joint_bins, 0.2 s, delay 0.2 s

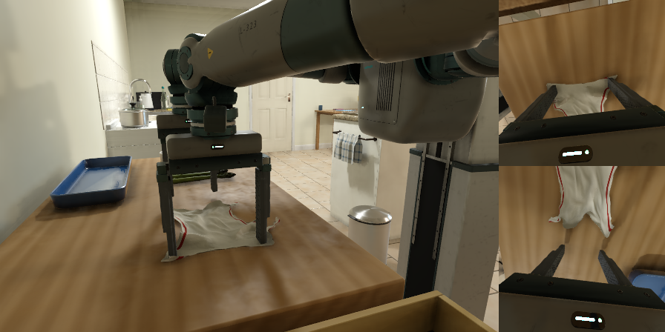R joints 94 2 -100 81 -84 81 -23, 602 99 28, 0 0 -100, 98 20 0, 85. L joints 91 58 -98 113 88 -83 -23, 546 325 13, 0 0 -100, 98 19 0, 127. Torso joints 677. Base. Camera 539 742 235, -10 -96 -24, -99 11 -2

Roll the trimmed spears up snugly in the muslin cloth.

128 128 128 128 128 128 128 169 128 125 129 128 128 127 131 255 128 128 128 128
